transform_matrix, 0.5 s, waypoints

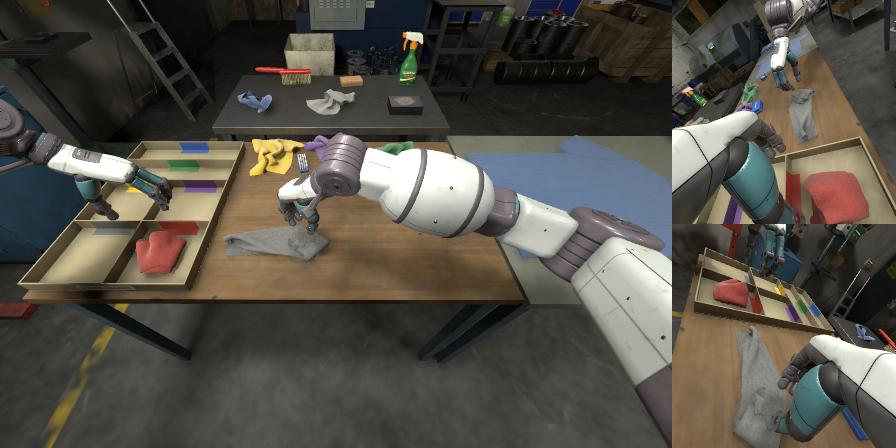R 625 89 902, -1 -1 -100, 62 78 -2, 34, tips 21 31 153, 30 86 155, 6 86 155. L 624 479 962, -1 0 -100, -34 94 0, 92, tips 21 -2 153, 30 -114 155, 6 -114 154. Base. Head 0 50. Camera 206 0 1407, 64 0 -77, 0 -100 0
right matrix: -0.783 0.622 -0.010 0.625 0.622 0.783 -0.015 0.089 -0.001 -0.018 -1.000 0.902; gripper: 0.034; thumb: 0.021 0.031 0.153; index: 0.030 0.086 0.155; middle: 0.006 0.086 0.155
left matrix: -0.939 -0.344 -0.008 0.624 -0.344 0.939 -0.002 0.479 0.008 0.001 -1.000 0.962; gripper: 0.092; thumb: 0.021 -0.002 0.153; index: 0.030 -0.114 0.155; middle: 0.006 -0.114 0.154
base: 0.000 0.000 0.000
head: 0.001 0.879

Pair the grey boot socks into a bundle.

right matrix: -0.787 0.614 0.066 0.613 0.618 0.782 0.085 0.074 0.001 0.108 -0.994 0.903; index: 0.030 0.085 0.155
left matrix: -0.939 -0.344 -0.009 0.624 -0.344 0.939 -0.001 0.479 0.008 0.002 -1.000 0.962; thumb: 0.021 -0.001 0.153
head: -0.001 0.878
